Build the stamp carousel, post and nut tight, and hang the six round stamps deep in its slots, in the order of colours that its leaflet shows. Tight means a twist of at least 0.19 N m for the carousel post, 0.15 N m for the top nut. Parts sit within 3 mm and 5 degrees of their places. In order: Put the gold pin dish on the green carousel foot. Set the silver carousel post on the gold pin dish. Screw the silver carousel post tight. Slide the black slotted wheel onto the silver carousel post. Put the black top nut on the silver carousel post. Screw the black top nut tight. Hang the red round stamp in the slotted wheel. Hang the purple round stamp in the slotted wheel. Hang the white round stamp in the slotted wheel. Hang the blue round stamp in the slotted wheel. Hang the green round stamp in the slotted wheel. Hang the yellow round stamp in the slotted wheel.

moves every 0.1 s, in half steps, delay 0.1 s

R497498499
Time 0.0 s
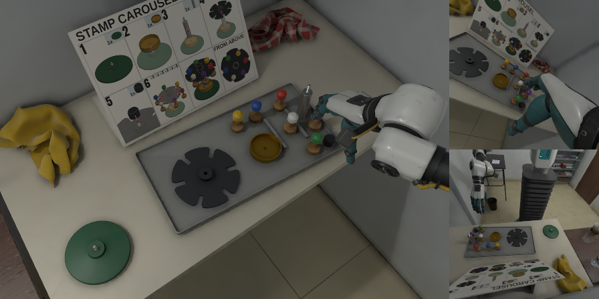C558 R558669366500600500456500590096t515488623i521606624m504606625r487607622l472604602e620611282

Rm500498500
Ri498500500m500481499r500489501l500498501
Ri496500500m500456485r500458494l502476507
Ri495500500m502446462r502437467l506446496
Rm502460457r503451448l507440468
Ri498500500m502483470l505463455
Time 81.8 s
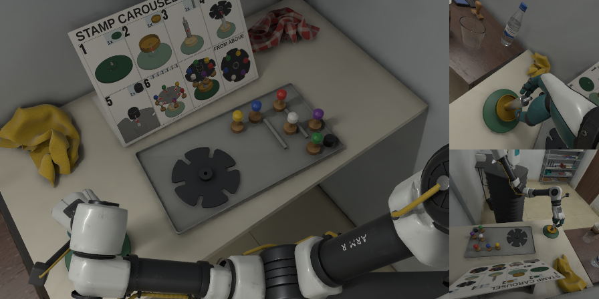C558 R436688323500600500427500569037t515521624i523573625m506573625r490540566l478539560e529666294

R503498501500502500500
Rt500509500i500490500m500495500
R503496498500502500500t500503499i500499500m500498499
R502496496500504500500t502515495i499494498m500493497r500500498l501501498
R501500497500512500500t503526489i498488495m499487494r500500497
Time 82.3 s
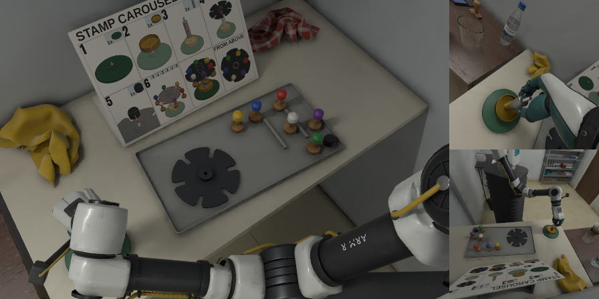C558 R436688323500600500428500570020t515529625i524565626m506564626r490540566l478539560e529666294

R500500500500524500500t503529488i498485495m499485493l501501497
R502504499500552500500t504529488i497485495m499485494r500500497
R502506499502574499500r500500497l500500498
R502506499502558499500t507529488l500500498
R503504501502528499500m500485493r500500497l500500498
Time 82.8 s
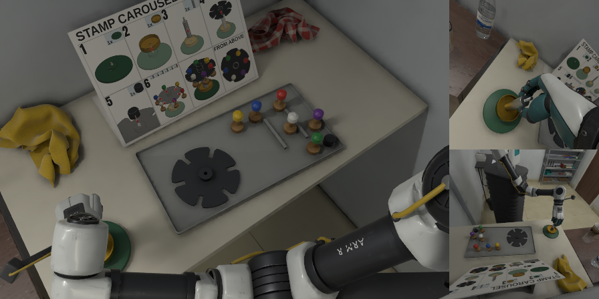C558 R435689323499600500459500591016t509532623i524562625m505563625r491540561l479540556e524663291

Rt513529488l500501498
Rt514529488i498488496r499501497l500501498
hold
R504506499499516498500t515529488l500501498
R504506499499544498500
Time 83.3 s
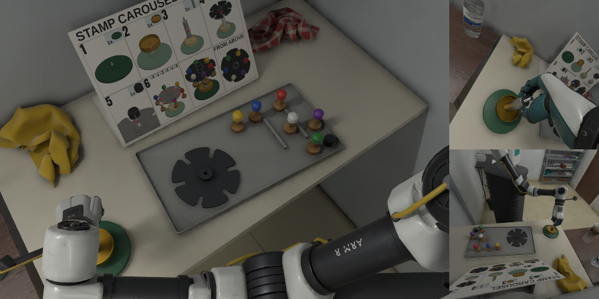C558 R435689323499600500464500593016t508532623i525562625m506563625r490541558l478541553e522661290

R504506499499552498500t516529488r500501499l500501498
R504504499502532499500
hold
Rt518528489r500502499
hold
Rt513522493i497491497m500489496r500501500
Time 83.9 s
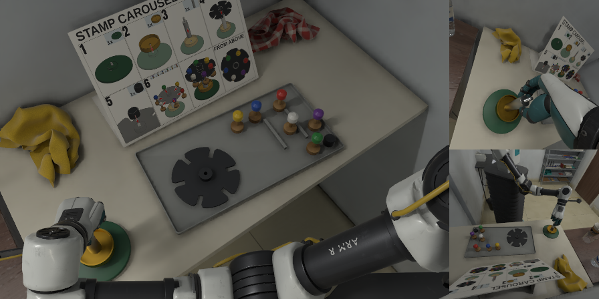C558 R435689323499600500489499599015t508532623i525561625m506563625r490543556l478542551e517657289

R503506501499504498500t505507499i499497499m500496499r500499500
Rt500499500i500501500m500501500
Rt500497500i500503500m500503500r500499500
Rt501496500i500505500m500505500
Rt505483500i500516500m500516500r500498503l500498504
Rt507483500i499515500m500513500r500499506l501497504
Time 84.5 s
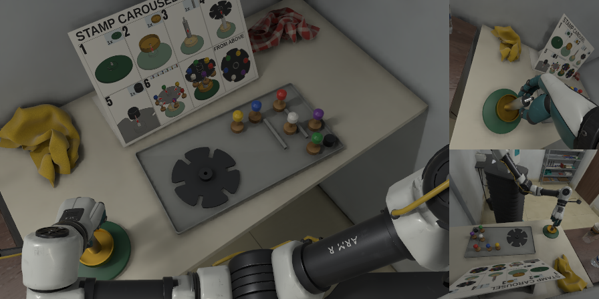C558 R435690323500600500490500600022t507528623i525564625m506566625r490542556l478542551e517657289

Rt506489501i499510501r500499505l500499504
Rt503498501l500500502
Rr500500502l500500502
Rt501501500r500500502
Rr500500502l501500502
R503496498i499500500r500500502
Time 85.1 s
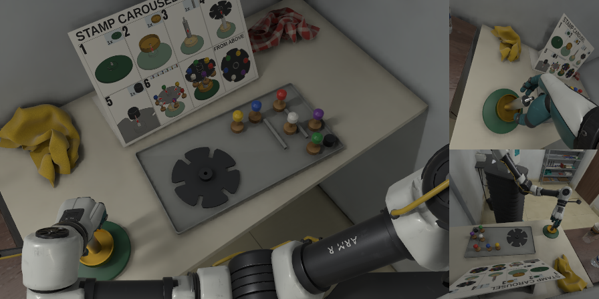C558 R435690323500600500491500600050t514514624i524579626m506579625r490540563l478540557e517657289

Rr500500502l500500502
R503490498r500500502
R503470498
R504446499l501500501
R513430508
R525434519500498500500l501499501
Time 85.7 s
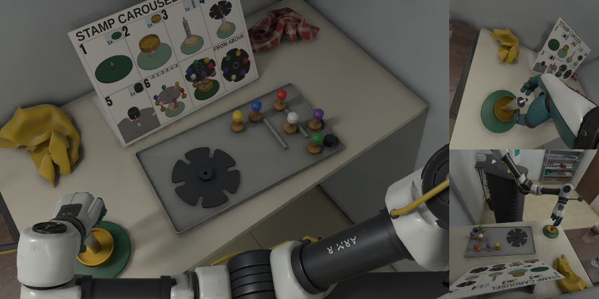C558 R436685323500600500491500600050t515514624i523579626m506579625r490540566l478540559e516657289

R549470540500496500500
R570514554500496500500
R585538565502496499500
R588542566500496500500
R587542564500496500500
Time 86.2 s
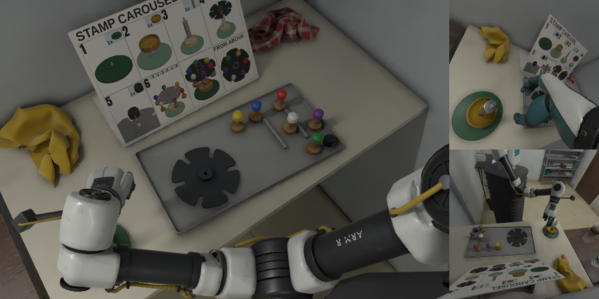C558 R451683335500600500487500599050t515514624i523579626m506579625r490540566l479539560e525664296

R586540563500496500500
R581538563502496499500
R579538563502496499500
R578542566500496500500
R581544566500494500500
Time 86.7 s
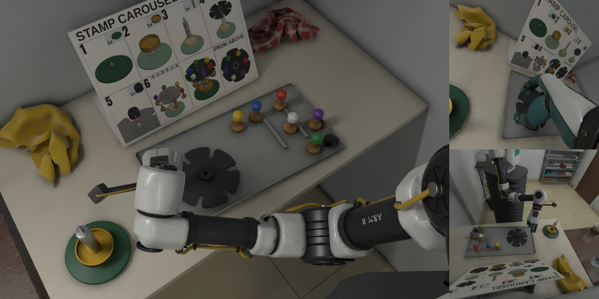C558 R471694352500600500484500599050t515514624i523579626m506579625r490540566l479539560e548672314

R585546565
R584542559500496500500
R566530545
R546518532500498500500
R523506516
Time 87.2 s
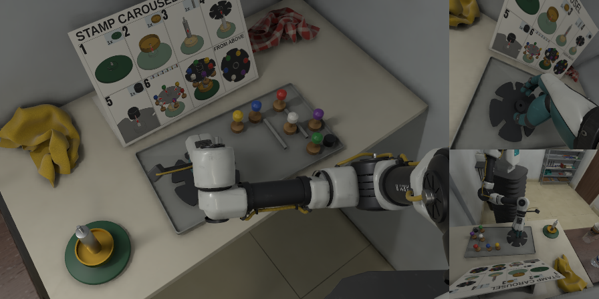C558 R490704367499600500480500598050t515514624i523579626m506579625r490540566l479539560e574667337

R509500506
R503498501
hold
hold
hold
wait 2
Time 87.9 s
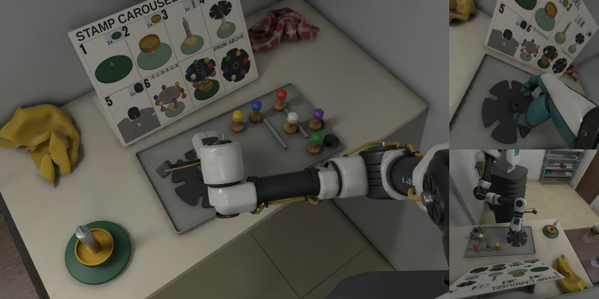C558 R493705368499600500480500598050t515514624i523579626m506579625r490540566l479539560e579664342

R496498498
hold
R496498498
hold
R499498498
hold
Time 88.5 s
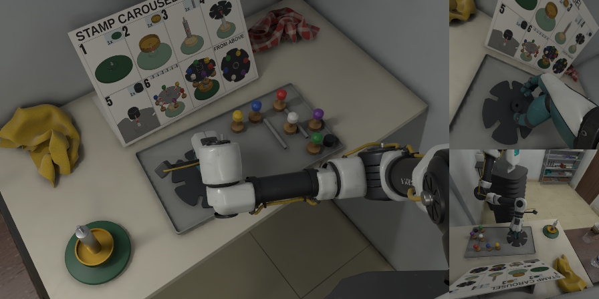C558 R492705368500600500480500598050t515514624i523579626m506579625r490540566l479539560e578664341

R501508497
R503526498
R505536497
R505532497
R502520496
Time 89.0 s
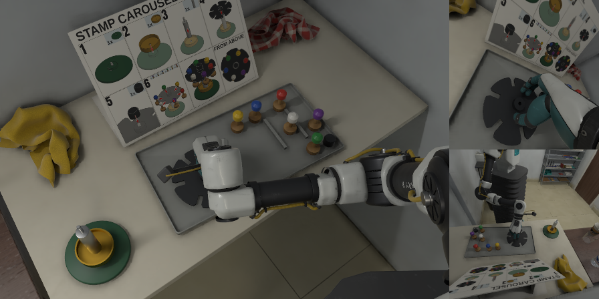C558 R493710368500600500480500598050t515514624i523579626m506579625r490540566l479539560e579665339

R501510497
R501502497
hold
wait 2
R499498498t500512500i500488500m500488500
R499500498
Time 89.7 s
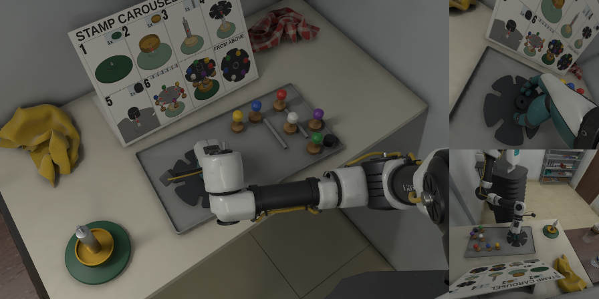C558 R493713368499600500480500598050t515514624i523579626m506579625r490540566l479539560e579666337

Rt500511500i500487499m500488500
Rt500510500m500495500
Rt500499500i500499500m500495500
Rt501502499i500497499m500498499
Rt501510497i499493498m500495498r500500498l500500498
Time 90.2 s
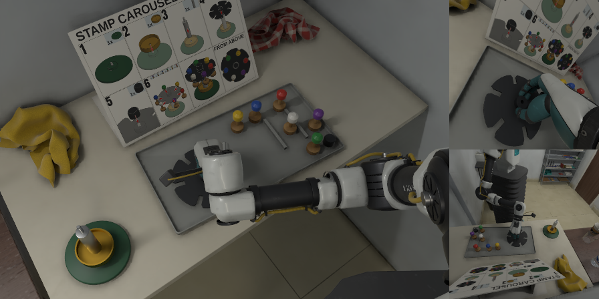C558 R493713368499600500480500598025t515526625i524566626m506566626r490540566l479539560e579666337

Rt502518495i499491498m500493497r500500497l500500497
Rt501514496i499494498m500495498l501500497
Rt501515496i499492498m500494498r500500497l501500497
R501496497r500500497
Rr500500497l500500498
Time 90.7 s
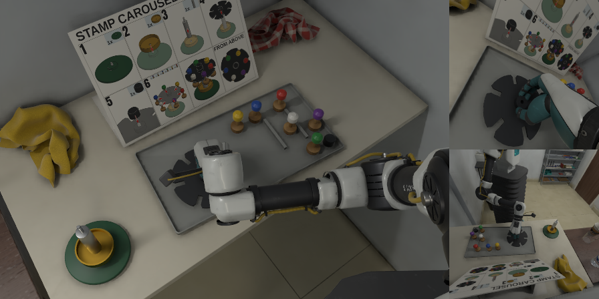C558 R493713368499600500480500598023t515527624i524565625m506565625r490540563l479539556e579666337

R502496499t502515496r500500497l500500498
Ri499491498m499493497l500500498
R499490498t502516496r500501497l500501498
R498480497
R498470497t502517495i498491497l500501499
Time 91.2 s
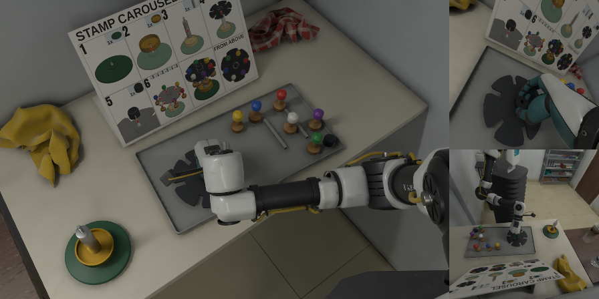C558 R494713368499600500480500598023t515527624i524565626m506564625r491540558l479539553e580666338

R501464497i498490497r499501499l500501499
R501468497t502518495m500492497
R499478498t502519495i498489497r499501499l500501499
Rr500501499l500501499
Rr500502499
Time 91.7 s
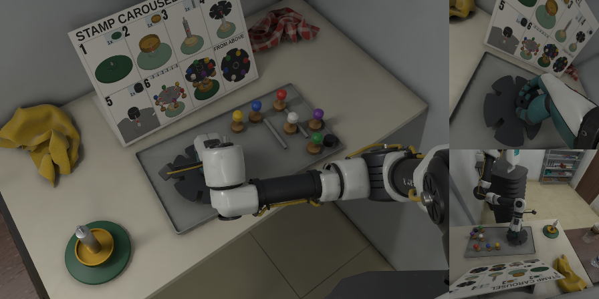C558 R494706368499600500480500598023t515527624i524565626m506564625r490542557l478541551e580664341

R499496498
hold
hold
R483482490502496499500
R464464479502494499500
R439444467500492500500
